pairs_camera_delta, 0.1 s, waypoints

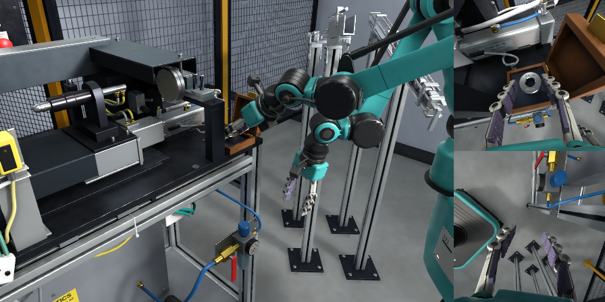R 202 151 1053, -18 83 53, -56 -53 63, 60. L 15 -52 983, -50 34 80, 74 -32 60, 54. Camera 1349, 0 -89 -47

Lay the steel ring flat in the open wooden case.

R: position x=+0 y=+0 z=-1 rotation rx=+0.5 ry=-0.5 rz=-0.3 | L: position x=+24 y=-16 z=-38 rotation rx=-0.2 ry=+0.1 rz=-0.2
